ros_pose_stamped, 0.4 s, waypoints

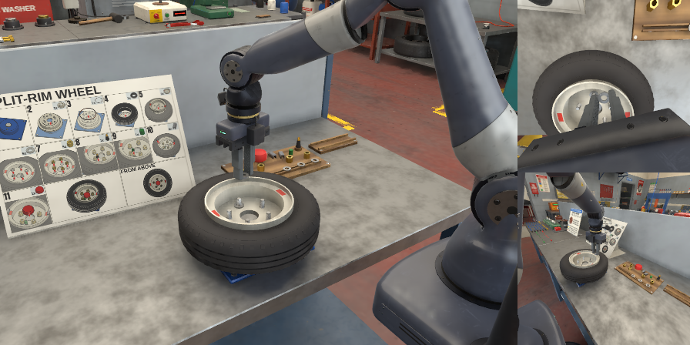R 491 230 130, 0 0 -100, 25 -97 0, 21. Base. Camera -202 661 573, 73 -49 -48, -55 -83 2
pose: {position: {x: 0.4912, y: 0.2305, z: 0.1299}, orientation: {x: 0.992, y: 0.124, z: 0.000, w: 0.001}}
gripper: {position: 0.0207}
base: {forward: 0.0000, left: 0.0000, turn_left: 0.000}

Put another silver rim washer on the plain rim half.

pose: {position: {x: 0.4433, y: 0.2883, z: 0.1198}, orientation: {x: 0.985, y: 0.174, z: 0.002, w: 0.000}}
gripper: {position: 0.0000}
